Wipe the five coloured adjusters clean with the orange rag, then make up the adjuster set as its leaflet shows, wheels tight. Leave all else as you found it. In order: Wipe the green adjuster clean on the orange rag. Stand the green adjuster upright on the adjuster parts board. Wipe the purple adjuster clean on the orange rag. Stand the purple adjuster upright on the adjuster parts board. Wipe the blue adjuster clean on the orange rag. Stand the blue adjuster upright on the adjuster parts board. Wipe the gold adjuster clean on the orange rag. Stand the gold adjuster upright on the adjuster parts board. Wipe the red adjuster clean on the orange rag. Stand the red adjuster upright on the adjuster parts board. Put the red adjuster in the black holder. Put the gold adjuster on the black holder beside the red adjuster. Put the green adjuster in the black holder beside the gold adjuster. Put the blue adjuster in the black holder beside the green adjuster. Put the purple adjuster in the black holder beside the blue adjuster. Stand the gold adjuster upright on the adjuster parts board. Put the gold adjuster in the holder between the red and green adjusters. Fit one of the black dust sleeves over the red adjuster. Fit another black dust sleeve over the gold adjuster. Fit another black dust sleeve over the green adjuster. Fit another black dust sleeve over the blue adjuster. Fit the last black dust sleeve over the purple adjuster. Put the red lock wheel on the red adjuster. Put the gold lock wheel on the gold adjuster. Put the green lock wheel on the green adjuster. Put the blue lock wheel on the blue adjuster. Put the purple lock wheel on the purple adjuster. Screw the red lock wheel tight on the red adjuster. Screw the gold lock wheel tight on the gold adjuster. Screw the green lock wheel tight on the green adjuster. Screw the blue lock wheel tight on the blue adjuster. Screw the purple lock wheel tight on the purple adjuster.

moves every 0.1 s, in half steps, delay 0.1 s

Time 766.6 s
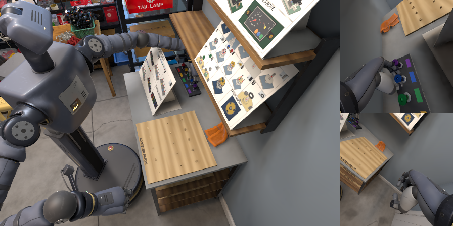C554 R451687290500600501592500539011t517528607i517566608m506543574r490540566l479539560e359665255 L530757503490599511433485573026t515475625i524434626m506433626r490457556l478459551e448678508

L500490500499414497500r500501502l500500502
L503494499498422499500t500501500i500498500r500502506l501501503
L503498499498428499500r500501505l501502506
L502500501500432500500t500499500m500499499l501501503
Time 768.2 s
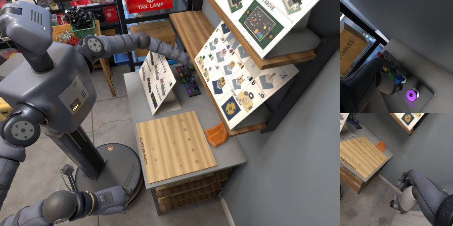C554 R451687290500600500592500538011t517528607i517566608m506543574r490540566l479539560e359666255 L530757503504599487520486403029t515476625i524431625m507431625r490460566l478460559e456683498

L495510496499466504500
L498504499499492502500
hold
hold
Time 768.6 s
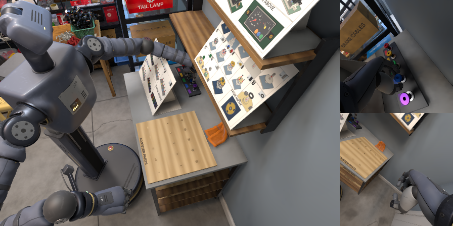C554 R451687290500600500592500539011t517528607i517566608m506543574r490540566l479539560e359666255 L530758503505599487535486407030t515476625i524431626m506430625r490460566l478460559e459685495

hold
hold
hold
hold
L499500502500504500500t500495500i500505500m500504500
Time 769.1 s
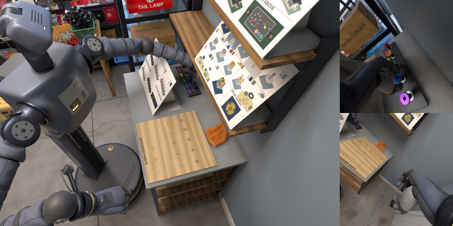C554 R451687290500600501592500539011t517528607i517566608m506543574r490540566l479539560e359666255 L530758503505599487535486407030t515476625i524431625m506430625r490460566l478460559e459685495

L499500502500514500500
L502498501500552500500m500505500e477480534
L504498501500590500500t501495498i500502499m500501499
L501500503500608500500t501488496i499505498m500503498r500500498l501500498
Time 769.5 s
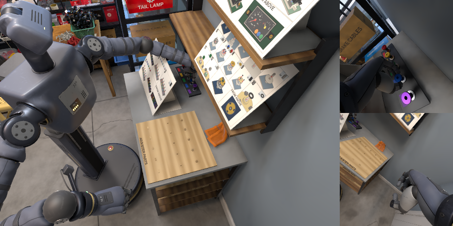C554 R451687290500600501592500539011t517528607i517566608m506543574r490540566l479539560e359665255 L530758503501599486509486401023t515472625i524434626m506435625r490460566l478460559e454681501

L500500500500612500500t501485496i499506498m500504498r500500497
L501498496500612500500t501485496i499507498m499506498l501500497
L501498496498610499500t501483494i499510497m499508497r500500497
L501498496498606499500t501484495r500500497l500500498
